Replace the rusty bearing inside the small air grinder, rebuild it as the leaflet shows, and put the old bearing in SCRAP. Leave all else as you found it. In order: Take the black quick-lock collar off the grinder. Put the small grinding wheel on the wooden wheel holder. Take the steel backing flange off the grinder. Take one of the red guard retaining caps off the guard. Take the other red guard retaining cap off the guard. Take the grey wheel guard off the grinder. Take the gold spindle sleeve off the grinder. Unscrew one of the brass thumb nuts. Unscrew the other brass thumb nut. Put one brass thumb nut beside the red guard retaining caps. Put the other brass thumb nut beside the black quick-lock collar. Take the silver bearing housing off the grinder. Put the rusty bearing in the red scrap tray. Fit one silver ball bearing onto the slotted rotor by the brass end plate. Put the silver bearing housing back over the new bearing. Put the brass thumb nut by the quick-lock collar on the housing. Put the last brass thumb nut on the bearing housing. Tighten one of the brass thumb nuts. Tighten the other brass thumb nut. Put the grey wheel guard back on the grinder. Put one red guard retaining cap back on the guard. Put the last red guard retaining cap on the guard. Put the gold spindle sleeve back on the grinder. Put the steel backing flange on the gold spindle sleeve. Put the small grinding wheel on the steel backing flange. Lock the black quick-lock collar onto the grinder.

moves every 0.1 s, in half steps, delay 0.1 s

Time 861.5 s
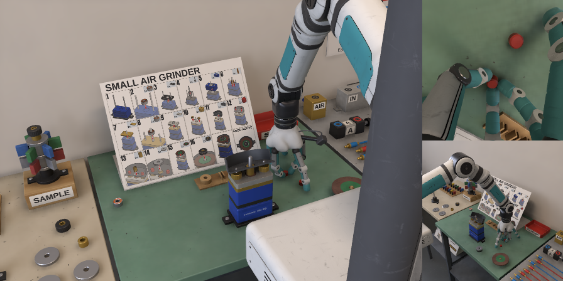C532 R541689512503600497402502481013t500485647i589471645m509511646r492512646l405470643e550549448

Rt500492499i510497494m505507500r495507500l492497494
Rt500491499i513496492m505508500r494508500l488496491
Rt500492500i517494489m505508500r494508501l492497494
Rt500498501i514495491r495506502l487495489
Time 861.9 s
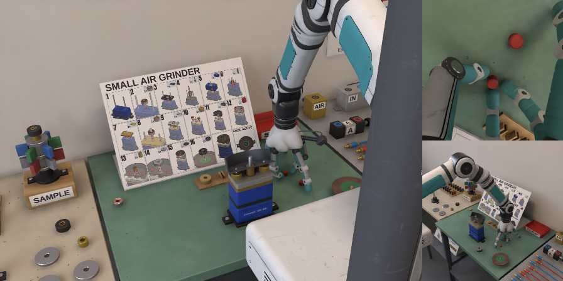C532 R541689512503600497402502481029t500476646i601467638m513518646r487518645l398467638e550549448

R500492500t500501501i508497494m501502501r497505502l491497492
R500482500i505498495m499499501
R501470497i503499497m498498501r500500501l494498494
R503460497t500501500r502497500l493498494
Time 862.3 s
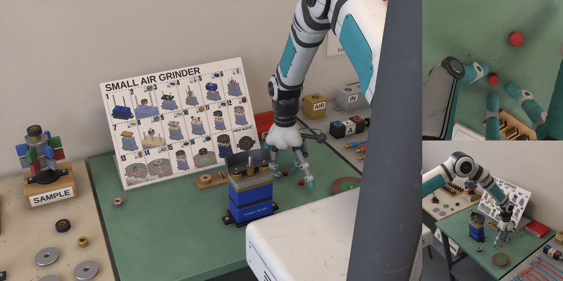C532 R541686512503600497402502481033t500477647i611464631m514520647r484522647l392465634e550546447

R501458497m499498500
R502464499l496499496
R500478500r501498500
Rl498499498
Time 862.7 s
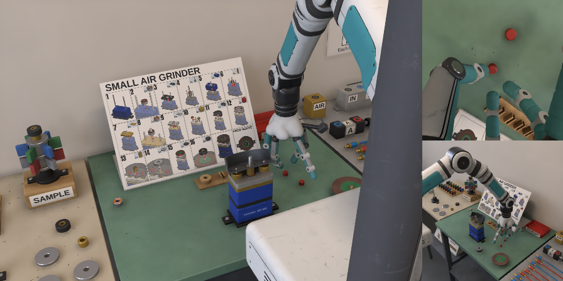C532 R541679512503600497402502481029t500478647i612463629m513518647r486519647l389464631e551541445

hold
hold
Rl499499499
hold
R501498497
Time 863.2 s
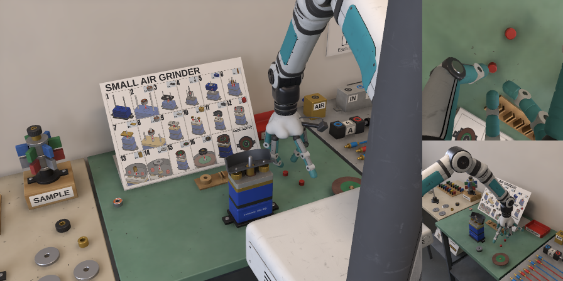C532 R541679512503600497402502481028t500478647i612463629m513518647r487518647l387463629e551542445

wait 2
Rt500497499i502500498m502502500r499502500l498500498
R501498497i495502505l501501502
Rt500496499i495502505m502502500l505502505
Rt500496499m502503500r498503500
Rt500496499i495502504m502503500l505502505
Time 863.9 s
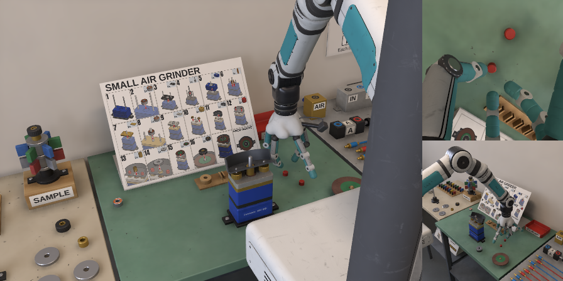C532 R541679512503600497402502481033t500475646i609465632m515520647r486520647l390464632e551541445

Rt500495500i495502504m502504501r498503500l505502504
Rt500494501i494502504m503504501r497503501l505502504
Rt500493501i494501504m503504501r497504501l501500501
Rt500493501i494501504m503504501r497504501
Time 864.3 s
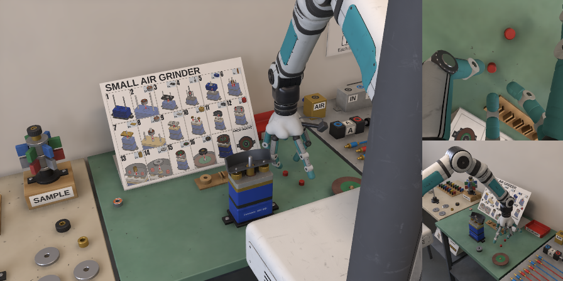C532 R541679512503600497402502481045t500467646i602467638m518524648r483523648l398467639e551541445

Rt500493501i494502504m503504501r498504501l498499498
Rt500493501i494502504m503504501r498504501
Rt500493500m502504500r498504500l499500499
R501494497502502499500t500494500i494502503m507511501r492510501l499500499
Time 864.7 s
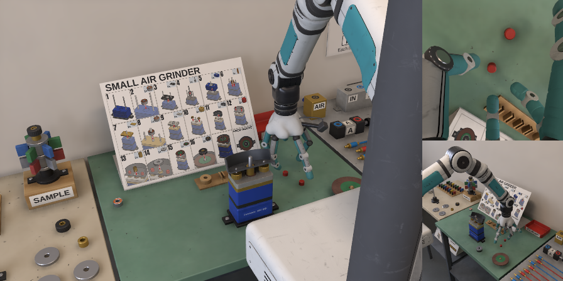C532 R541679512503600497402502481056t500460647i596469642m521528649r481527649l399467639e551541445

R501476497502510499500m507511501r492510501
R499452498501520502500i496501501m508511500r492511500
R499426496501532502500i496501501m508510499r492510499
R496406491502544499500i495502501m508510499r493510499
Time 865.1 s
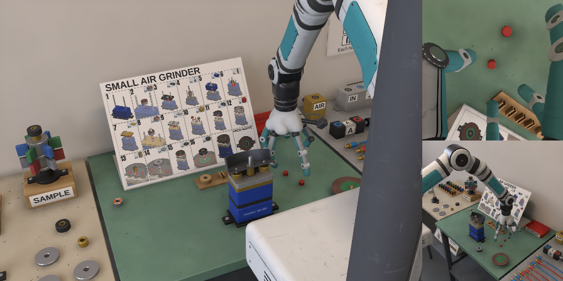C532 R540672512502600498400502492077t500455647i591470644m528539649r473538649l402468641e551535441

R489396483502554499500i494502502m508510499r492511499
R481398475503560501500i494502501m508511498r492511498
R472404464501564502500i494502501r493509498
R462414453500564500500i494502501
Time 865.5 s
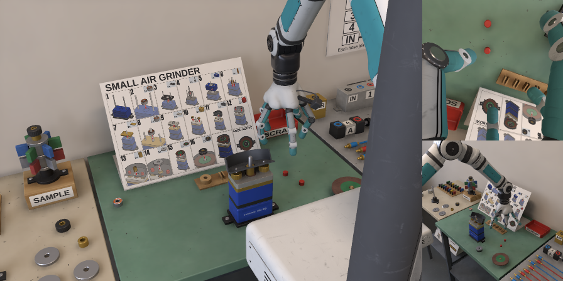C532 R537651508501600499405502532097t500455647i584473646m537551648r464550648l402468641e551520430

R449434438500564500500i494502501
R439454430501564502500i494502501
R435474423501564502500i494502500
R433490419501560502500
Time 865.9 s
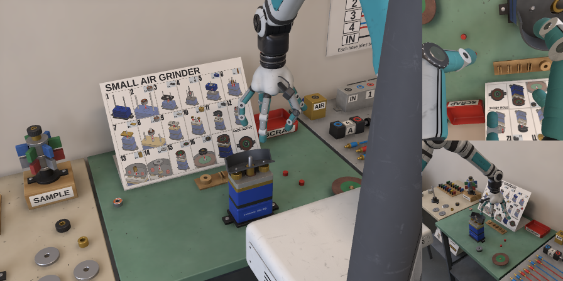C532 R526638494501600500431500572103t500455647i577475647m540554647r460554646l402468641e548510417

R437502424501552502500
R445508434499542503500
R464516454498528501500
R481522475498516501500
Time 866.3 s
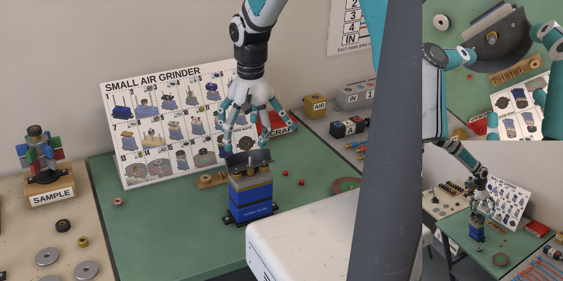C532 R512639479500600500461500592104t500455647i573476647m540554647r460554646l402468641e543507411

R496514489
R500504496
hold
hold
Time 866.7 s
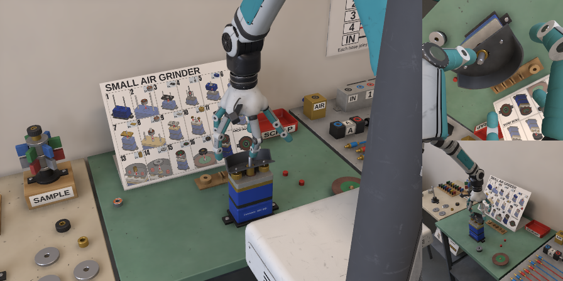C532 R511642477500600500465500594104t500455647i573476647m540554647r460554646l402468641e542508412

Rl499499499
Rl496498497
hold
hold
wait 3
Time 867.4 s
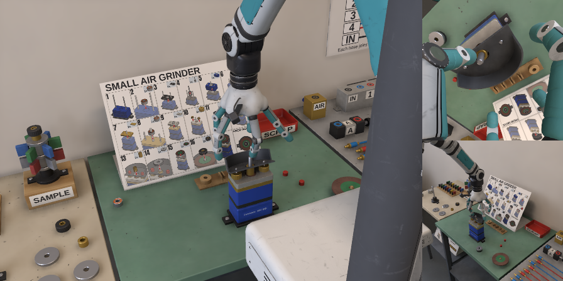C532 R511642477500600500465500594104t500455647i573476647m540554647r460554646l400467640e542508412

Rl498500499
hold
Rl499500499
Rl501500500
Rl503501501
Rl501500500
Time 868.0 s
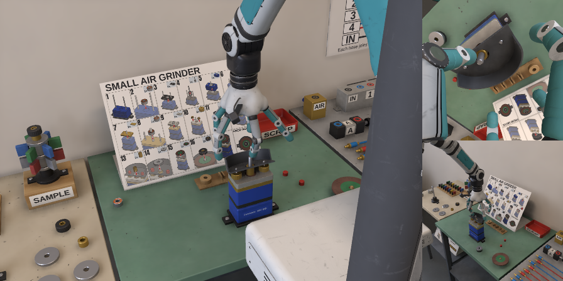C532 R511642477500600500465500594104t500455647i573476647m540554647r460554646l400468640e542508412

Rl508502504
Rl509503504
hold
Rl507503503
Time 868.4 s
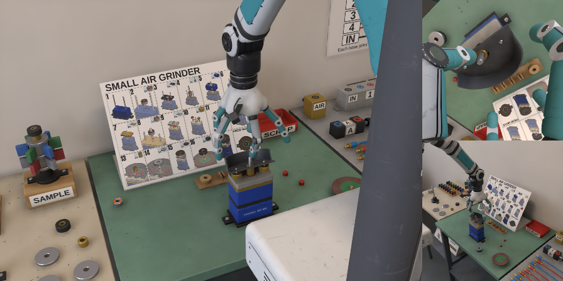C532 R511642477500600500465500594104t500455647i573476647m540554647r460554646l409470644e542508412

Rl507502502
Rl507502502
Rl506502501
Rl506502501
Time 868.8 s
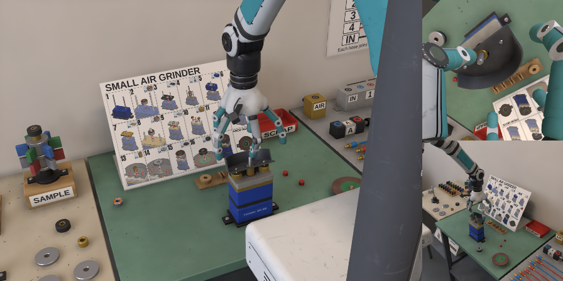C532 R511642477500600500465500594104t500455647i573476647m540554647r460554646l418473646e542508412

Rl506502501
Rl506502501
Rl506502500
hold
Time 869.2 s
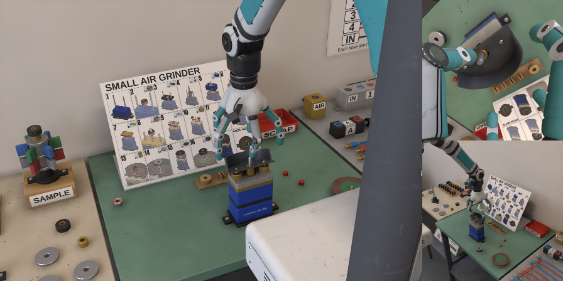C532 R511642477500600500465500594104t500455647i573476647m540554647r460554646l424475647e542508412

R504500500
R504514500
R503526503
R501530504
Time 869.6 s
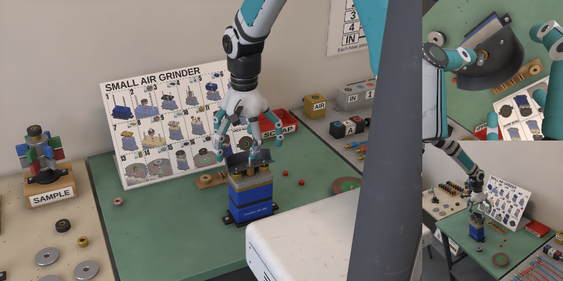C532 R511645478500600500465500594104t500455647i573476647m540554647r460554646l426476646e542509414

R501524504503500501500
R501518504
R503514501
R502512499500500500500
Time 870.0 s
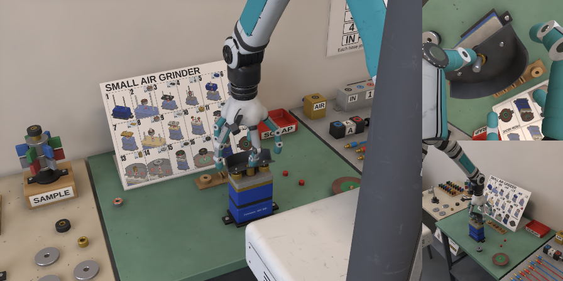C532 R511650479500600501465499594104t500455647i573476647m540554647r460554646l426476646e540511416

R504510499t500501500
R505510496t500504499
R504510494t500506498
R504506494t500507497
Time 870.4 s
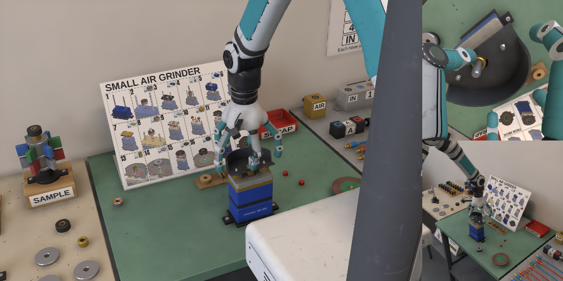C532 R511652478500600500465500594103t500456646i573476647m540554647r460554646l426476646e540512417

Rt500507497
Rt500506497
Rt500505498
Rt500504500
